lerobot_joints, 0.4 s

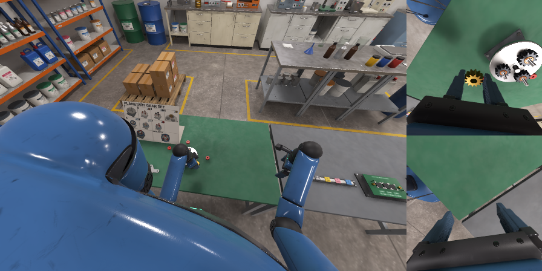R joints -4 21 94 3 -112 97, 561 -170 210, 6 6 -100, 100 -2 6, 94. L joints 20 -18 123 13 -93 -46, 362 263 129, 25 -14 -96, 48 88 0, 40. Torso joints 811. Base. Camera 92 38 907, 50 31 -81, 53 -85 0
{"right_j1.pos": -4.0, "right_j2.pos": 21.2, "right_j3.pos": 94.1, "right_j4.pos": 3.3, "right_j5.pos": -111.6, "right_j6.pos": 96.6, "right_grip.pos": 100, "left_j1.pos": 19.5, "left_j2.pos": -18.2, "left_j3.pos": 122.7, "left_j4.pos": 12.7, "left_j5.pos": -93.2, "left_j6.pos": -46.2, "left_grip.pos": 42, "t1.pos": 811.1, "forward.pos": 0.0, "left.pos": 0.0, "turn_left.pos": 0.0}

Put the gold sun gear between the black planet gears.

{"right_j1.pos": -4.0, "right_j2.pos": 21.2, "right_j3.pos": 94.2, "right_j4.pos": 3.3, "right_j5.pos": -111.6, "right_j6.pos": 96.6, "right_grip.pos": 100, "left_j1.pos": 32.5, "left_j2.pos": -6.3, "left_j3.pos": 113.7, "left_j4.pos": 15.6, "left_j5.pos": -100.1, "left_j6.pos": -63.7, "left_grip.pos": 37, "t1.pos": 811.1, "forward.pos": 0.1, "left.pos": 0.0, "turn_left.pos": 0.0}
